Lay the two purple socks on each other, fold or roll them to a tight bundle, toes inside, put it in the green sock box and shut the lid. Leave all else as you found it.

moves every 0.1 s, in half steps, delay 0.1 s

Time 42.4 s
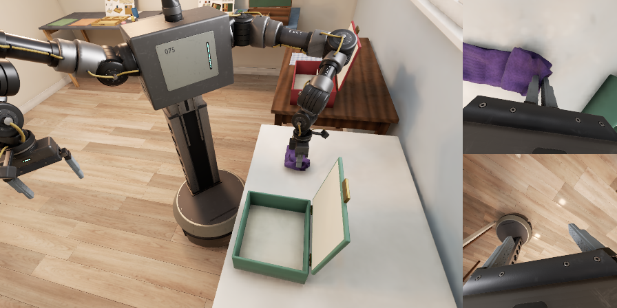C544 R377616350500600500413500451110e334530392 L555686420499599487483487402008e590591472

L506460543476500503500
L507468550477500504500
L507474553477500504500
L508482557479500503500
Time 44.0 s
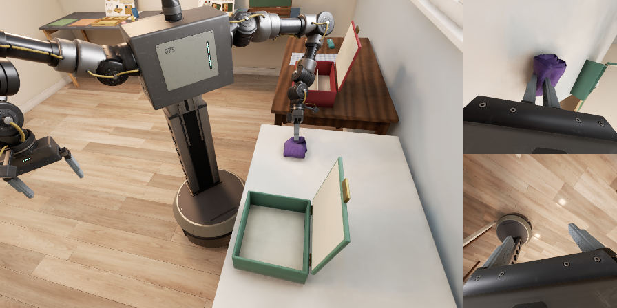C544 R377616350500600500413500451110e334530392 L561687460492573432486432428021e592594547

L501446528511476501519
L500454518517464501500
L499476501521458503500
L498488491522456504516
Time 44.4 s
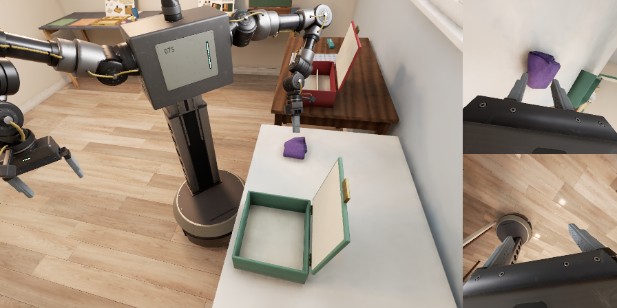C544 R377616351500600500413500451110e334530392 L561679464502578438499438422047e591589552

L499492490518464503500e525512432
L502494490511476501500
L502496493507482502500
L497498497508484503500
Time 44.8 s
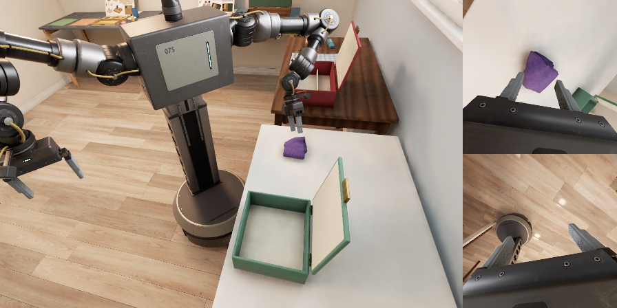C544 R377616350500600500413500451110e334530392 L561677462515585450522448417063e595591540

L493500493507486505500e517490423
L494502487507488505500e521464404
L501500492507486502500e517438386
L503498495508484501500e509432377
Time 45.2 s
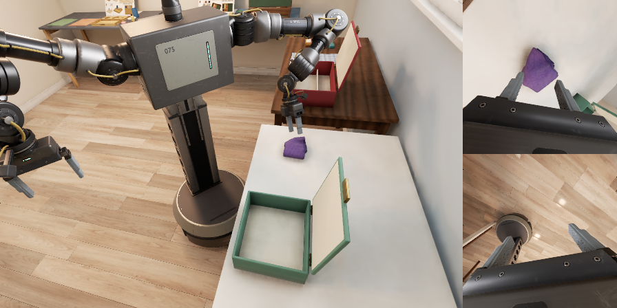C544 R377616350500600500413500451110e334530392 L559676460518588457534453418063e599588525

L506496498508486501500e503436385
L503496497507486502500
L502498496508482503516
L498496486514472509500e475462378
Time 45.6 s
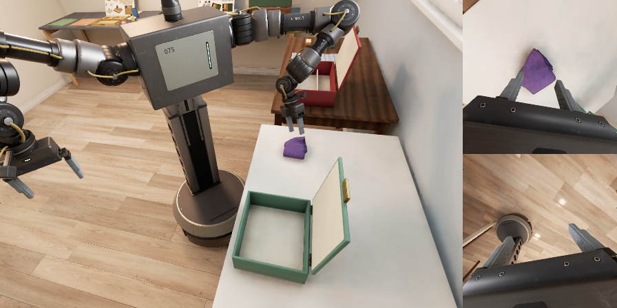C544 R377616350500600500413500451110e334530392 L560675459521591464544458421063e599575502

L497496479516460512500e463456377
L496494474518452514526e465462403
L495496470520442520500e484488458
L493498468520432528517e504516504
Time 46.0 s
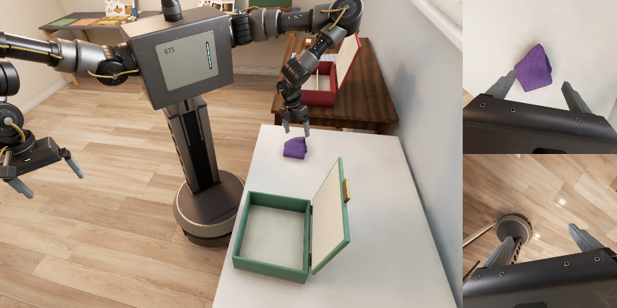C544 R377616350500600500413500451110e334530392 L560674455521595478566470431093e593567479

L496500474516426534500e518540538
L498502483512426535500e521546551
L499502490507450523500e513532536
L499502496502480509500
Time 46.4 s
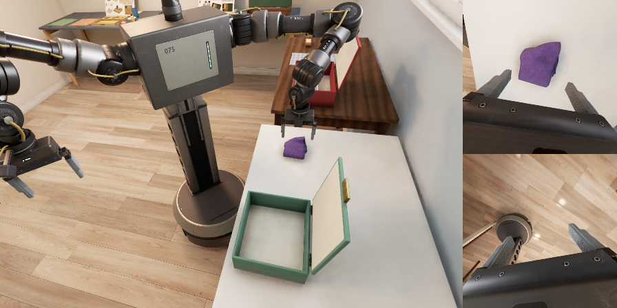C544 R377616350500600500413500451110e334530392 L559674449502600499598498479110e596574485

hold
hold
L500500500
hold
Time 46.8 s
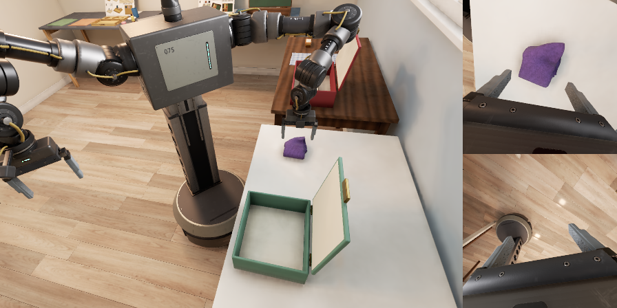C544 R377616350500600500413500451110e334530392 L558674449500600500599500483110e596575486

hold
L503500503
L504500504
hold
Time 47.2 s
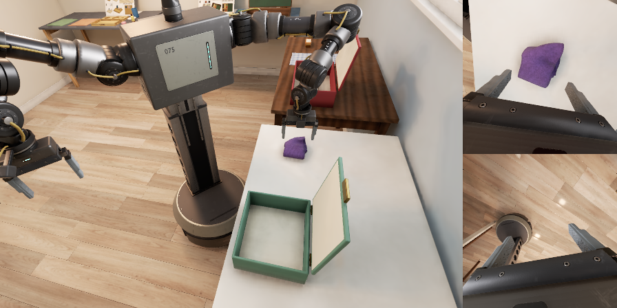C544 R377616350500600500413500451110e334530392 L559675449500600500598500483110e596575487

hold
hold
L500526503
L500550506500502500500
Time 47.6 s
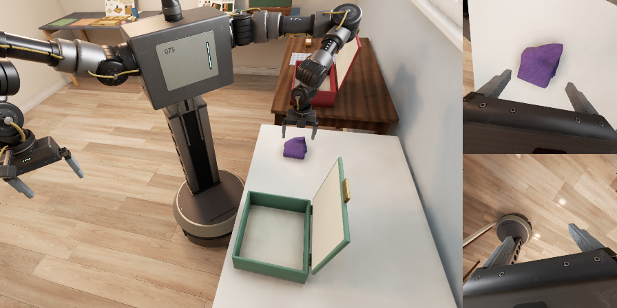C544 R377616350500600500413500451110e334530392 L559675450500600499598500483110e597575487

L499558508500504500500
L501558507500504500500
L500558506
L498556504
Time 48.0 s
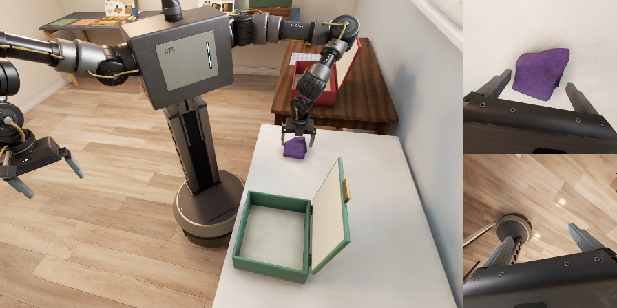C544 R377616350500600500413500451110e334530392 L559688451500600500598500480110e596584487

L499538501
L500520500500500500495
hold
hold
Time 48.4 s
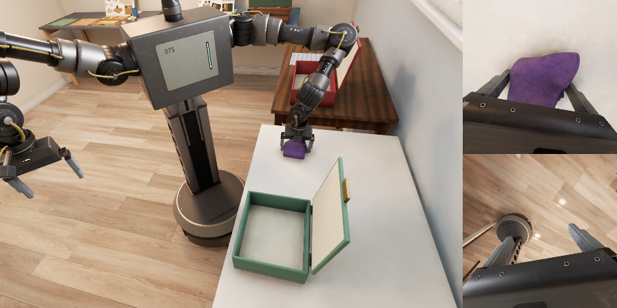C544 R377616350500600500413500451110e334530392 L559695452500600500598500480110e596590486

L499504501500500500495
hold
L501502501500500500495
hold
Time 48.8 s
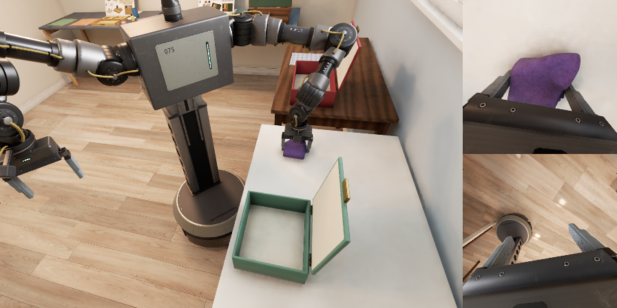C544 R377616350500600500413500451110e334530392 L559695452500600500598500480095e596590486

L501502501500500500495
hold
L500502500500500500495
Le498498494
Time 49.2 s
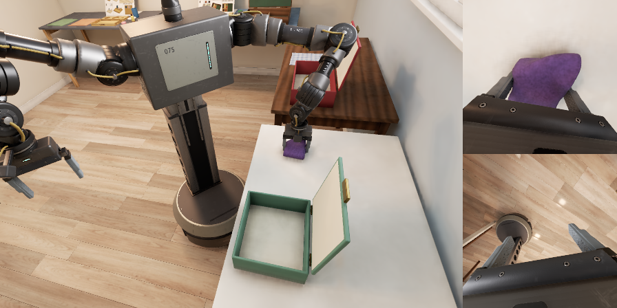C544 R377616350500600500413500451110e334530392 L559695452500600500598500480085e596590486

L500502500500500500495
hold
L500502500500500500495
hold
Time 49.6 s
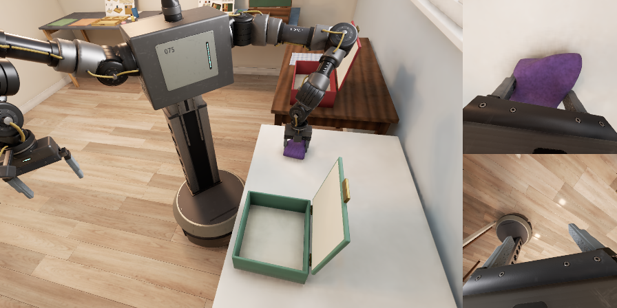C544 R377616350500600500413500451110e334530392 L559695452500600500598500480075e596590486

L500502500500500500495
hold
L501502499500500500495
hold
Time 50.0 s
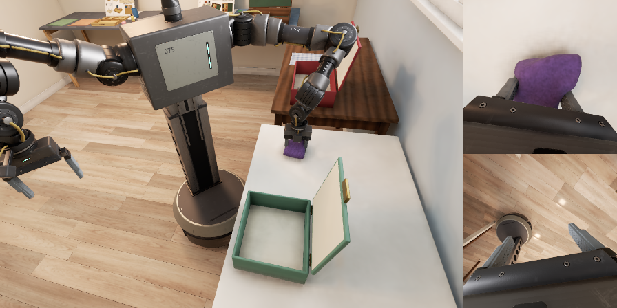C544 R377616350500600500413500451110e334530392 L559695452500600500598500480065e596590485

L501502499500500500495
hold
L501502501500500500495
hold
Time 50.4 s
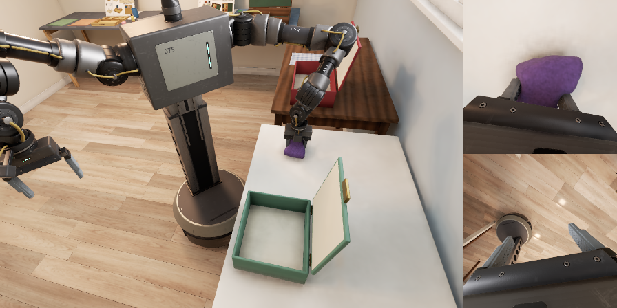C544 R377616350500600500413500451110e334530392 L559695452500600500598500480060e596590485

L500502500500500500495
hold
L500502500500500500495
hold
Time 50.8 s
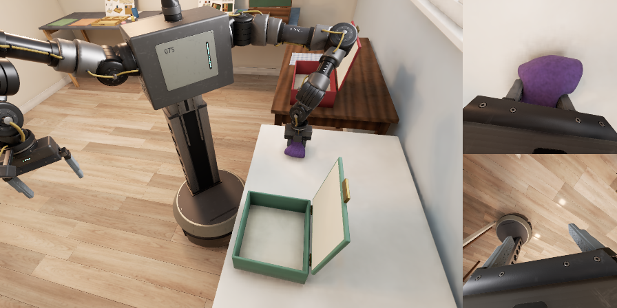C544 R377616350500600500413500451110e334530392 L559695452500600500598500480046e596590486

L500502500500500500495
hold
L500502500500500500495
hold
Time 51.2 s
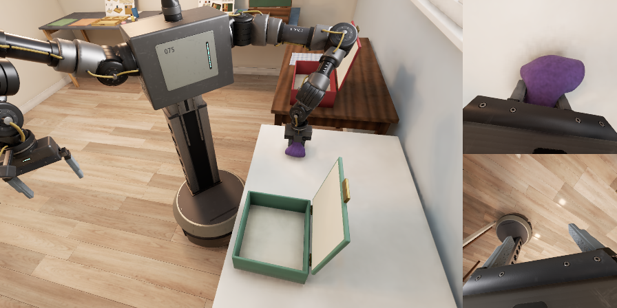C544 R377616350500600500413500451110e334530392 L559695452500600500598500480041e596590486

L500502500500500500495
hold
L500504500500500500495
hold
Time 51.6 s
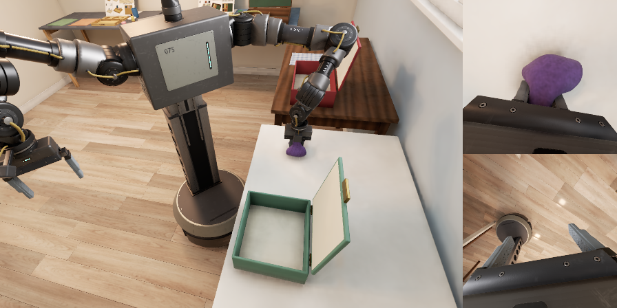C544 R377616350500600500413500451110e334530392 L559695452500600500598500480032e596590485

L501502501500500500495
hold
L501502501500500500495
hold
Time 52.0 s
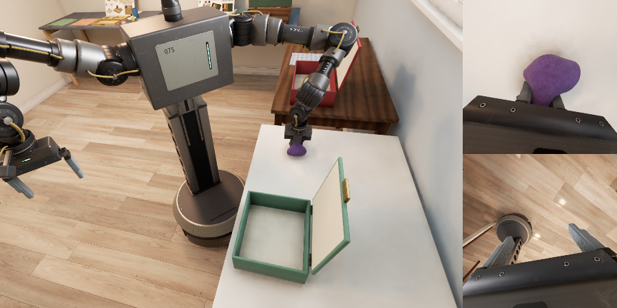C544 R377616350500600500413500451110e334530392 L559695452500600500598500480022e596590486

L500502500500500500495
hold
hold
L500494500
L498454491500500500495
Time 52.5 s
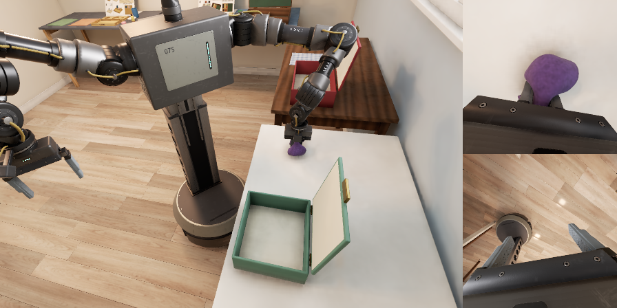C544 R377616350500600500413500451110e334530392 L559695452500600500598500480020e596590486

L494412481e502440493
L485396465497500500505e496428480
L478402448496502501500e490432471
L472416429494502502500e481440455
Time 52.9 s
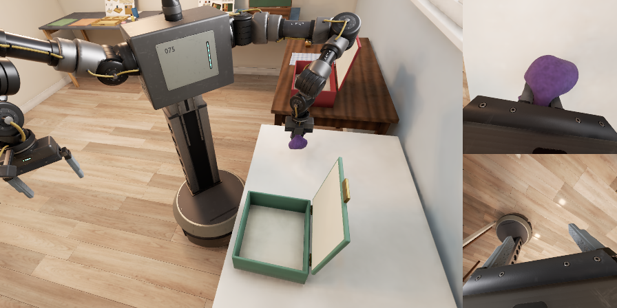C544 R377616350500600500413500451110e334530392 L558680448500600498598500480019e596579484

L468430416491502502500
L465444403491502502500
L462460400491502502500
L461468396491502502500
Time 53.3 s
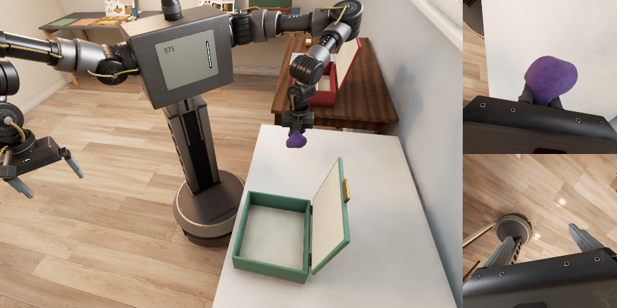C544 R377616350500600500413500451110e334530392 L551664430499600493598500479019e591569473

L461478396493502501500
L458484393493502501500e452492428
L458490393491502502500e446494430
L460494391491502502500
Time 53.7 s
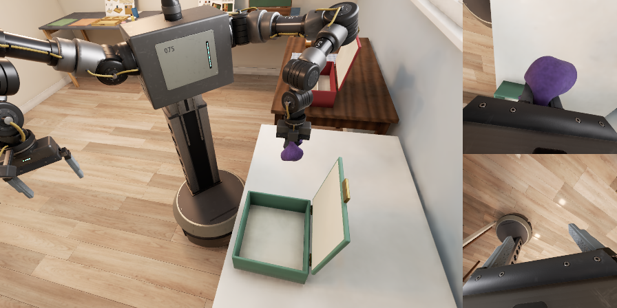C544 R377616350500600500413500451110e334530392 L542659407497599488597500477019e581566457

L460498394493502501500
L460502394493502501500
L461506393493502501500
L460508391493500501500
